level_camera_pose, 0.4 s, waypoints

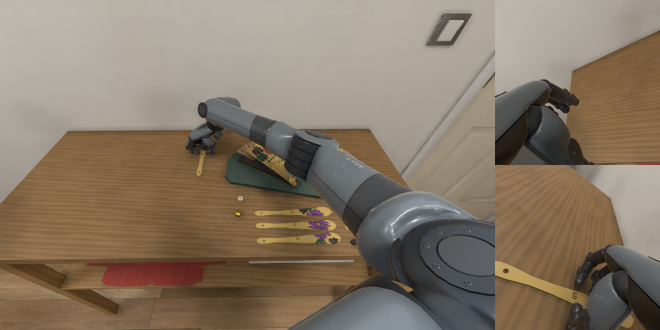R -170 562 607, 0 100 -2, -97 1 23, 11, tips 17 27 108, 26 66 110, 6 44 74, -13 40 66. L -487 268 206, 0 100 0, 42 0 -91, 96, tips 17 13 122, 29 -106 123, 6 -107 125, -18 -107 121. Base. Head -25 46. Camera 564, 0 72 70, 100 0 0
R457641402500600498403501523011t500500500i500500500m500500500r500500500 L378567302500600500542500409096t500500500i500500500m500500500r500500500 B500500500 E500500

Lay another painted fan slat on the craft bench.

R457641402500600498403501523012i500499499
